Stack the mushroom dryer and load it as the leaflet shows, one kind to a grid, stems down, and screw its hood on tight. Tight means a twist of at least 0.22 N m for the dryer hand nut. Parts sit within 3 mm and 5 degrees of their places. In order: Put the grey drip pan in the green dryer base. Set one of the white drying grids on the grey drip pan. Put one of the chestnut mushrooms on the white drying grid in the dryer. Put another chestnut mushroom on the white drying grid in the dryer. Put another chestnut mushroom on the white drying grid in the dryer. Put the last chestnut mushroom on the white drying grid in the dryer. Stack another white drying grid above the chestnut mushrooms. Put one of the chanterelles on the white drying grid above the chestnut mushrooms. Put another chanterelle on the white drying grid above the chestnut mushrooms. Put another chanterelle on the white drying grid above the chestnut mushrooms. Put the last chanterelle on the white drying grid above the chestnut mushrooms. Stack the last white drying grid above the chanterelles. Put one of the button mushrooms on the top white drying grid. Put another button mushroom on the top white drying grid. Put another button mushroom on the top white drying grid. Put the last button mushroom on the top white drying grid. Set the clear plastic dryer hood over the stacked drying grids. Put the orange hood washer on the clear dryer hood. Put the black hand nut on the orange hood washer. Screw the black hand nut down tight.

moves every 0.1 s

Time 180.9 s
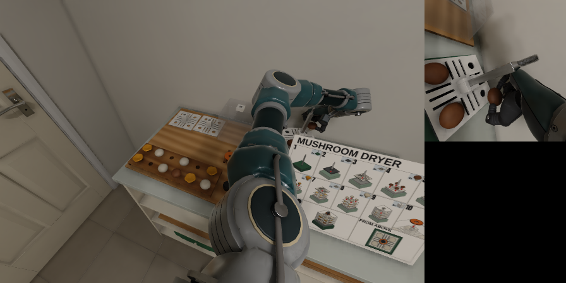C545 R608621398522597510456501590022t517521607i517572608m506544566r490542559l479541553e536555351 E432545

R492511502
R491513502
R494514501
R496513500
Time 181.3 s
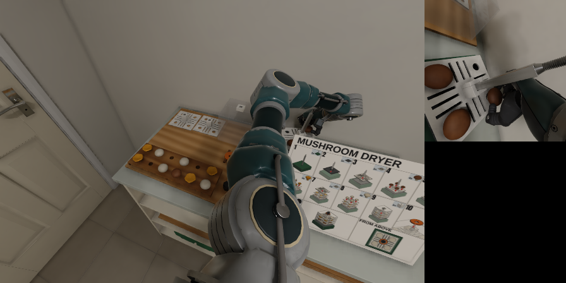C545 R606627399522597510456501590022t517521607i517572608m506544566r490542559l479541553e535555351 E432545

R498511499
R499508499
hold
hold
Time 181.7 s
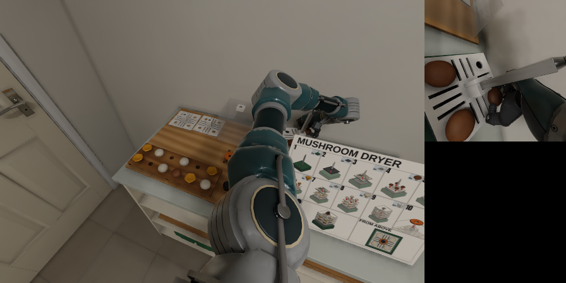C545 R606630399522597510456501590022t517521607i517572608m506544566r490542559l479541553e536555351 E432545

R498499499
hold
Ri501496499
Rt499500500i500499500
Rt500499500i500501500
Rt500498500
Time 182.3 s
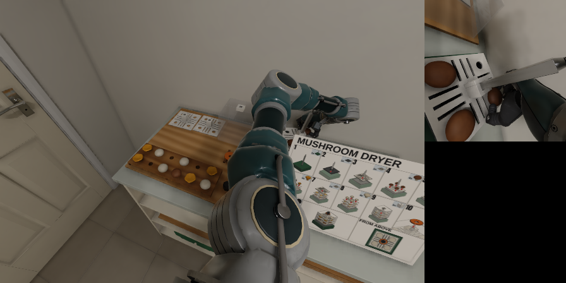C545 R606630399522597510456501590023t516520607i517572608m506544566r490542559l479541553e536555351 E432545

Rt500498500i500502500
Rt500497500i500504500m500500501r500500501l500500501
Rt499497500i499505499m500499504r500500502l500499502
Rm500500506l500498503
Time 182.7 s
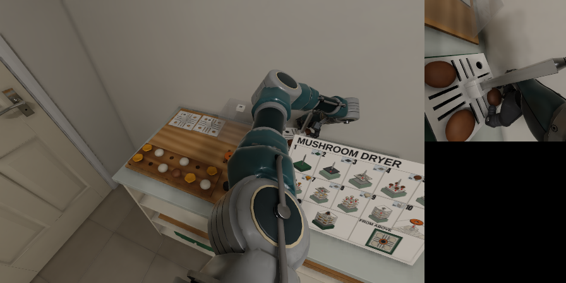C545 R606630399522597510456501590028t516517607i516576608m506544567r490541560l478540554e536555351 E432545

Rt500499500m500500506r500500502l501498503
Rm500500504r500500502l501499503
R499498499r500500502
R499494499m500500501r500500502
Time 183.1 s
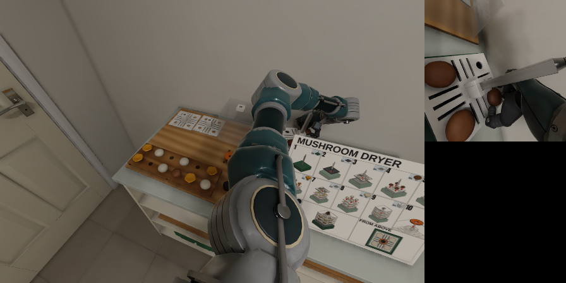C545 R606630399522597510456501590029t516516607i516578607m506544573r490541563l479539558e536555351 E432545

R499488498r500500502l500500501
R501477497
R504466495r500499501l500500501
R508454490r500499501
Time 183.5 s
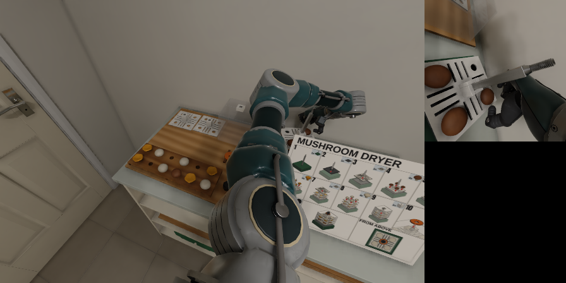C545 R607622398522597510456501590030t516516607i516578607m506544574r490541565l479538559e534554352 E432545

R510448485
R505444483501501500500
R494445485501502500500
R477449489500502500500
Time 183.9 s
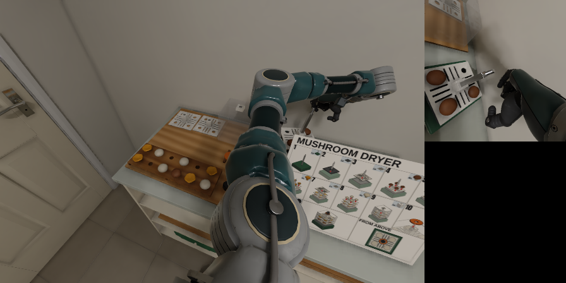C545 R608600392522597510457500590030t516516607i516578607m506544574r490540566l479539559e532554353 E432545

R462457492
R451469495
R444479496
R441490495500499501500
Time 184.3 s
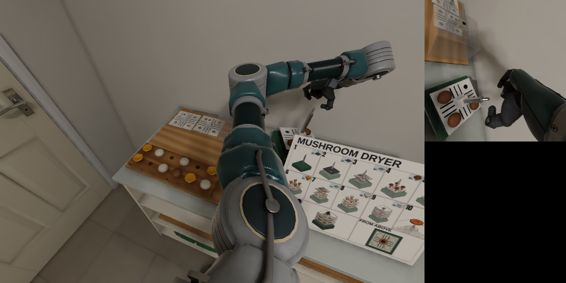C545 R591586390523597510458500591030t516516607i516578607m506544574r490540566l479539559e515551356 E432545

R440497495500498501500
R441504494499496501500
R441508493499494500500
R442512492499493500500e448489489
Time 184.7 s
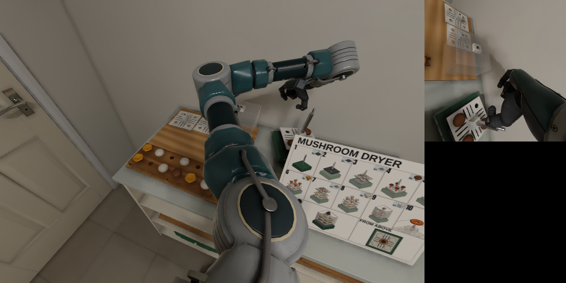C545 R568587388522597511454500589030t516516607i516578607m506544574r490540566l479539559e493551355 E432545

R443514491500492501500e450487486
R444515489500491501500
R446518488500490500500
R447519488499489500500
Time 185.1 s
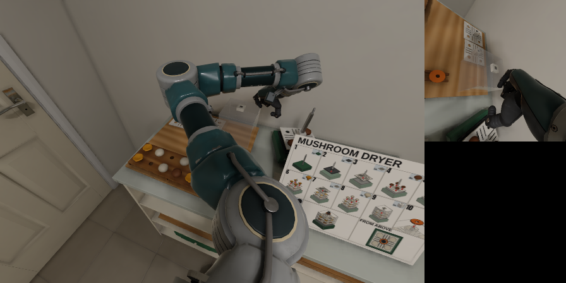C545 R545593385521597514443500582030t516516607i516578607m506544574r490540566l479539559e473549348 E432545

R447520487499488501500
R448521485500487501500e465497478
R449522484500486501500e467486476
R449522484500486501500
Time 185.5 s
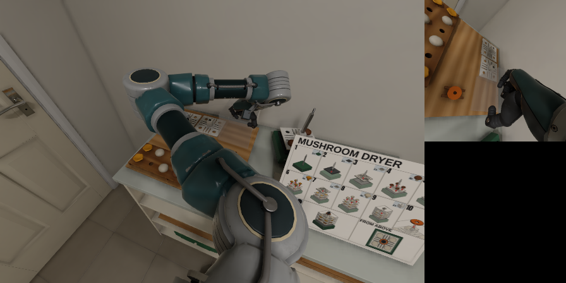C545 R523603380517597517429500571030t516516607i516578607m506544574r490540566l479539559e457548338 E432545

R450523483500485500500
R450524482500484500500
R450524481500483501500
R451524480500482501500e476509473
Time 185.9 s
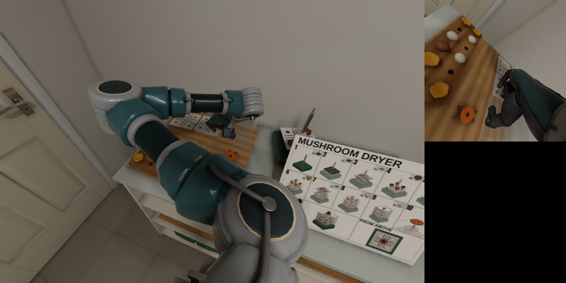C545 R502612373513597520416500554030t516516607i516578607m506544574r490540566l479539559e445550327 E432545

R452524480500481500500e478508472
R453524479500481500500
R454524479500480501500
R457523479500480501500
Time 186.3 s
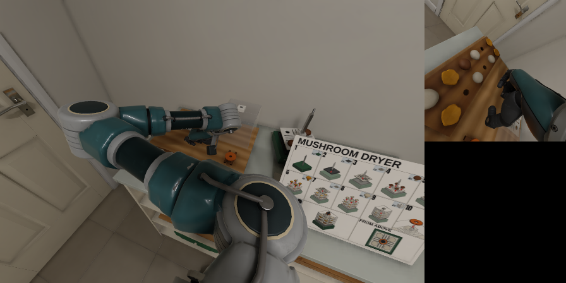C545 R483623366507597523404500529030t516516607i516578607m506544574r490540566l479539559e436555315 E432545

R460522479500480501500
R463521479500480500500e490507478
R466520480500480500500e493494485
R470518482500480501500e497484494
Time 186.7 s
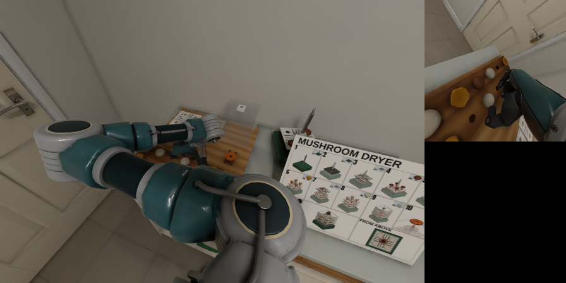C545 R467632358500597524400500501030t516516607i516578607m506544574r490540566l479539559e431557305 E432545

R475515483500482501500e500481499
R483510487500486500500e501484501
R490506491500491500500e501492501
R496503495500495500500e501497502
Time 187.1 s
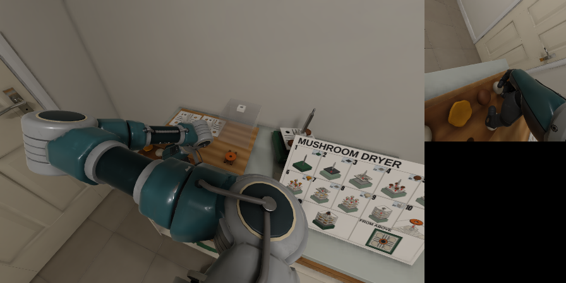C545 R459637353495597524402500481030t516516607i516578607m506544574r490540566l479539559e431551304 E432545

hold
R500499499
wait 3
R502499498
hold
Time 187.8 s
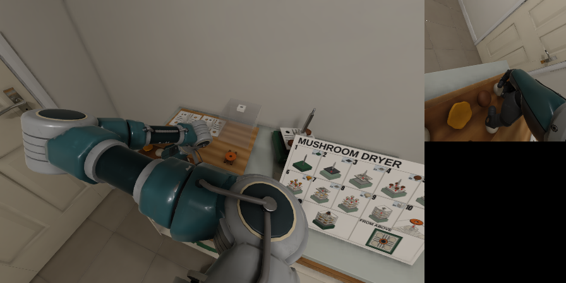C545 R458637352495597524402500479030t516516607i516578607m506544574r490540566l479539559e431551304 E432545

R502499499
hold
hold
hold
R502506497
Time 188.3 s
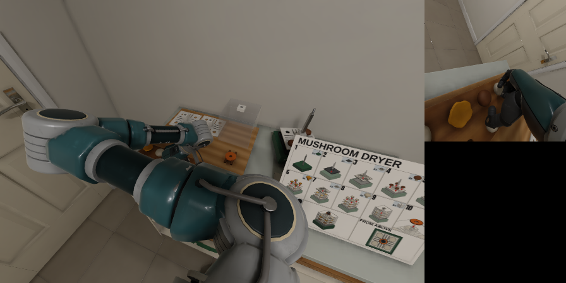C545 R458637352495597524402500479030t516516607i516578607m506544574r490540566l479539559e431551305 E432545

R503514496
R503519496
R502519498t500502499i500497500
R501515498t501505499i501495500
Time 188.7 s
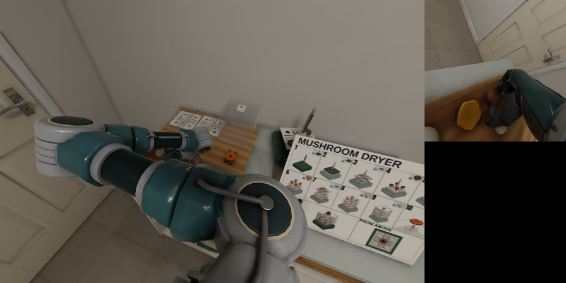C545 R459644351495597523402500479029t516517607i516577607m506544574r490540566l479539559e431556306 E432545

R501510498t501505500
Rt500504500i500495500
R500501499t500499500i499500500
Rt499500500i500498500
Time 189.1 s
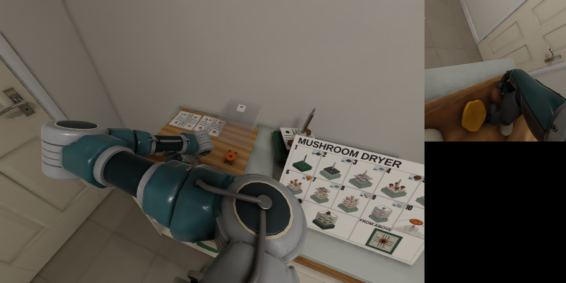C545 R459647351495597524402500479023t516520606i516573607m506544574r490540566l479539559e431558306 E432545

Rt500503500i501496499m500500497r500500498l501501498
R501496499t501505499i501494498r500500497
R501491499t501505499m500500497r500500497l501500497
R501481499t501507499i501494499m500500497r500500497l501500497
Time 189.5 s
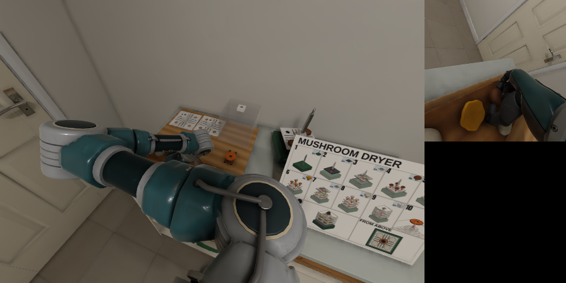C545 R459645351495597523402500479023t517520606i517572607m506544571r490540563l479539557e431557306 E432545

R500473499m500500497r500500497e500477499
R500472498t500507498m500500497r500500497l500500498e502472501
R501478498t500505499i500495499m500500497r500500497l500500498e502477501
R501488499t500503499i500497499m500500497r500501498
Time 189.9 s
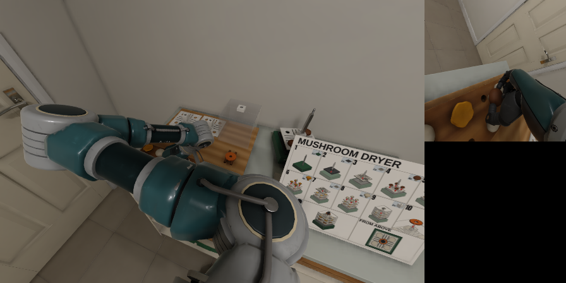C545 R459637351495597524402500479022t517521607i517572608m506544567r490540560l479539554e431548305 E432545

Rl500501499
R500499499m500501500
Rm500500501
R501499499500501500500
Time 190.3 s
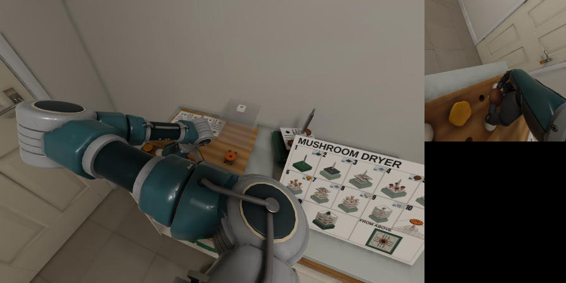C545 R459635352495597524402500479022t517521607i517572608m506544566r490541558l479540553e431547305 E432545

R501496503500503500500t500502499m500500501r500501501l500500501
R501493509500506500500m500500501
R502487520501510500500r500500501
R504481528501514500500m500500501r500500501
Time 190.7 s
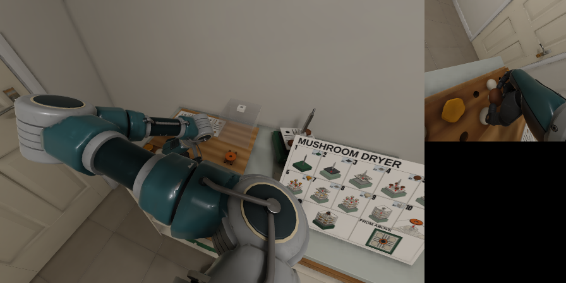C545 R460631358497597524401500489022t517521607i517572608m506544567r490542559l478540554e432545306 E432545

R508476532500518500500e508481510
R511474532500519500500e510480511
R514473531500520500500e510481510
R517473530501519500500e509484509
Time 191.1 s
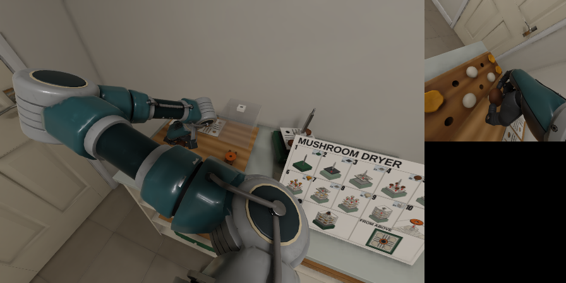C545 R464621371504597523401500516022t517521607i517572608m506544567r490542560l478540554e435537309 E432545

R521472527501519500500e510483509
R526471524501519500500e510485509
R531471521500520500500e511485510
R534472519500520500500
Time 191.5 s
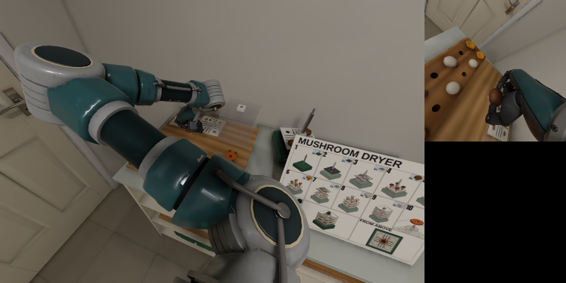C545 R476609381510597522409500542022t517521607i517572608m506544567r490542560l478540554e439530313 E432545

R539473515501520500500
R542475512501519499500
R546477508500519499500
R549480506500519500500e518491518
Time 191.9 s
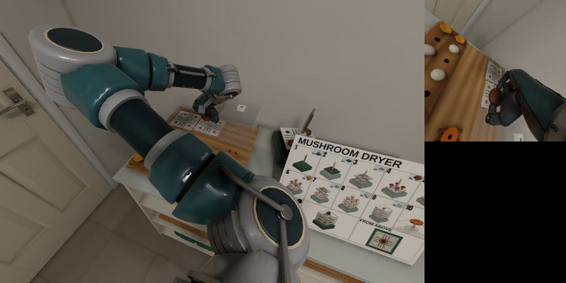C545 R491601386515597519422500563022t517521607i517572608m506544567r490542560l478540554e444526318 E432545

R552485503500519500500e519492520
R554489501500520500500e520496521
R555493500500520499500e522501523
R555498500500519499500e523503524
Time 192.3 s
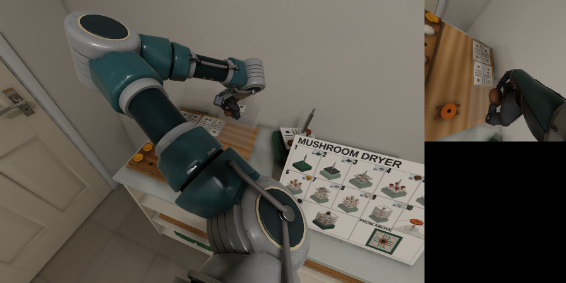C545 R512596387520597514442500582022t517521607i517572608m506544567r490542560l478540554e452523326 E432545

R554502502500519499500e525506526
R554506503500519500500e526508527
R554509504501519500500e528511527
R553512506501519499500e529512525
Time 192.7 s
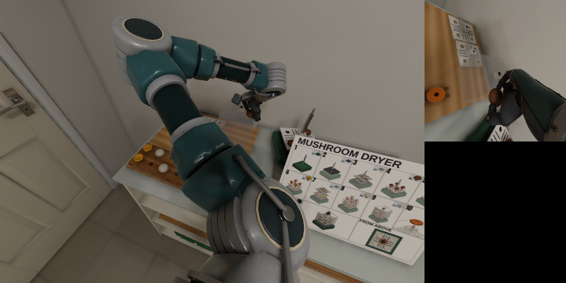C545 R537599389523597508469500595022t517521607i517572608m506544567r490542560l478540554e463526336 E432545

R552515508500520499500
R551516510500520499500
R551518512500519499500t500503499i501496498
R551520513500519500500m500500499r500500499
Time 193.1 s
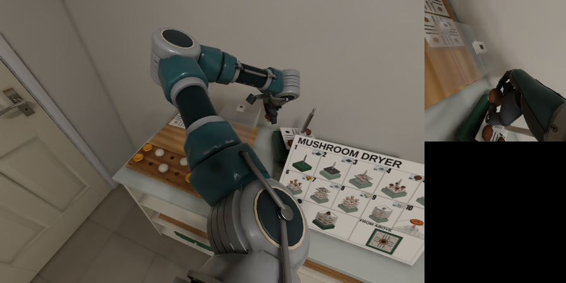C545 R558606393524597500496501600022t517521607i517572608m506544567r490542560l478540554e475532345 E432545

R550522514501519500500
R549524514501519499500e537516516
R545525513501519499500
R540525511500517499500
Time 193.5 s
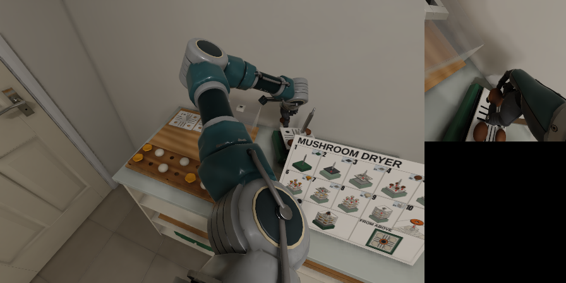C545 R577616398523597494523500597022t517521607i517572607m506544567r490542559l478540554e489538352 E432545

R529520508500513499500
R518513505501508499500
R508505501501504499500
R502502499t500502499i500497499
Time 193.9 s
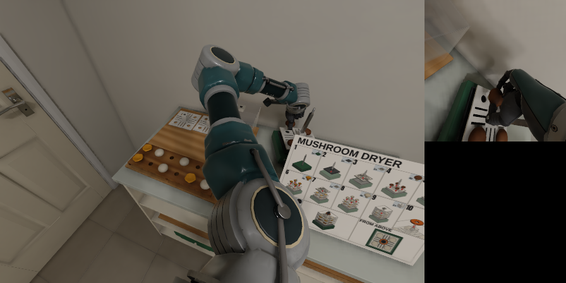C545 R584621400523597492533500594022t517521607i517572607m506544567r490542559l478540554e496542354 E432545

R499500499m500500501
Rr500500501
hold
hold
R501504498
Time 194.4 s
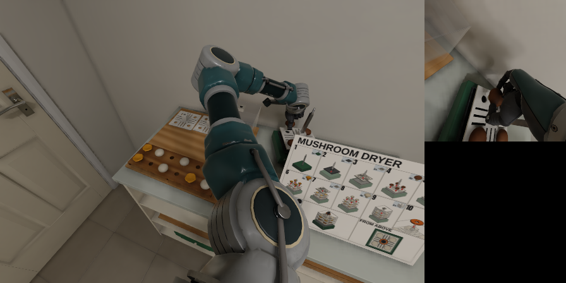C545 R584621400524597492533500594022t517521606i517572607m506544567r490542560l478540554e496542354 E432545

R501509498
R502513498
R502515499
R502514498
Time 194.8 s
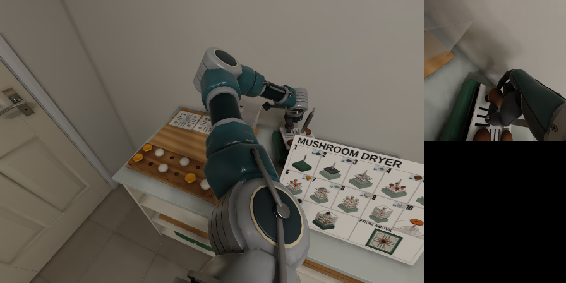C545 R585625400524597492533500594022t517521606i517572607m506544567r490542560l478540554e498544355 E432545

R500512498
R500508498
R499506499
R500503499
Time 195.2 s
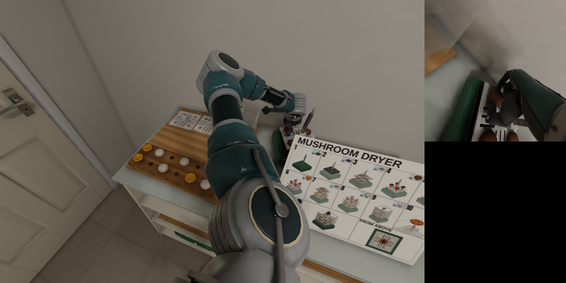C545 R585629400524597492533500594022t517521606i517572607m506544567r490542560l478540554e499545355 E432545

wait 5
R499500498
hold
hold
hold
hold
R501499498i500498500l500500501
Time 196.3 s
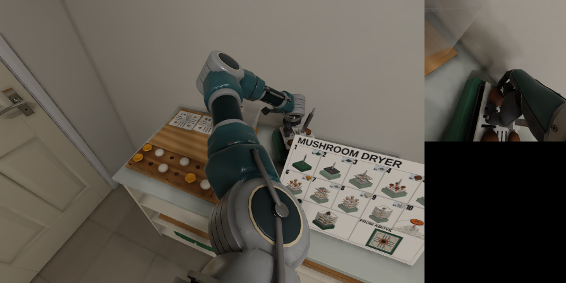C545 R585630400524597492533500594022t517521606i517572607m506544567r490542560l478540554e499545355 E432545

Rt500501500i500499500l500500501
Rt500499500i500501500l500500499
Rt500498500l500500499
Rt500497500i500502500
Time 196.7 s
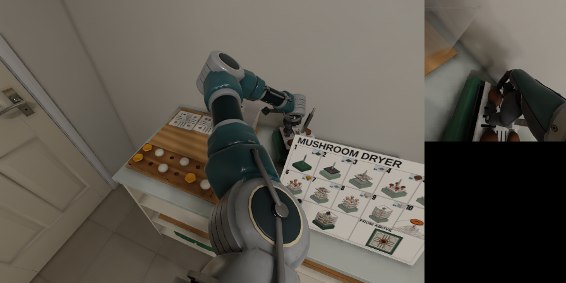C545 R585630400524597492533500594024t517520606i517573608m506544567r490542560l478540554e499545355 E432545

Rt499496501i499505500m500500503r500500502l500500502
Rm500499505l500500503
Rt499498500m500499505r499500503
R500499499m500500503
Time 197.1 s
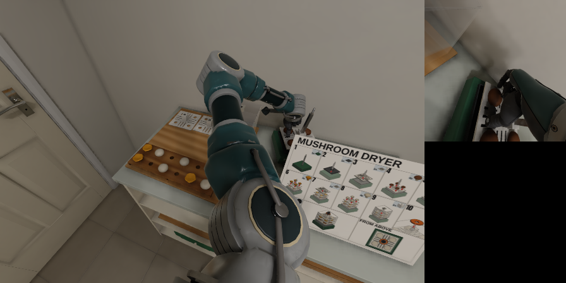C545 R585630400524597492533500594029t516516607i516578608m506543572r490542562l478540556e500545355 E432545

R500493499m500500502r500500502l500500502
R500485499
R500474498m500500501r500500501l501500501
R500464498r500499501l501500501e496488498
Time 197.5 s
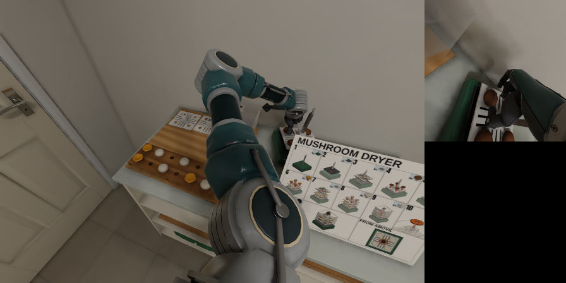C545 R585625400524597492533500594030t516516607i516578608m506543574r490542564l478540558e498544354 E432545

R500456498
R500453498r500499501l500499501
R500455498
R500459499
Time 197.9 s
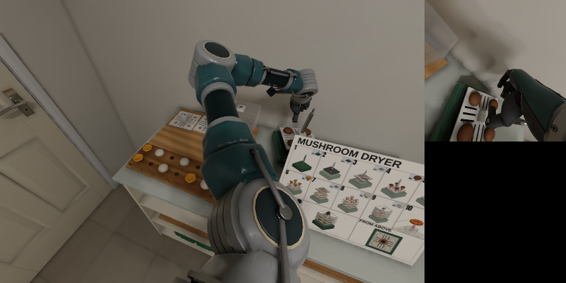C545 R585607400524597492533499594030t516516607i516578608m506543574r490540566l478539559e494539353 E432545

R501470499
R501481498
R500491498
hold
